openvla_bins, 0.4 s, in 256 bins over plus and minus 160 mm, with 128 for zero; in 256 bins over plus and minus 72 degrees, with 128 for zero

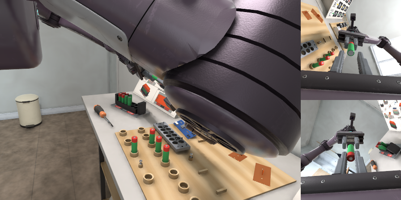R 40 -56 645, -48 -47 74, 40 63 66, 17. L 3 -93 703, 48 48 -74, -31 -69 -65, 30. Base. Camera 389, 5 -94 -34

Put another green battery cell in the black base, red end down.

128 128 128 128 128 128 0 139 135 116 128 128 127 69 128 128 128
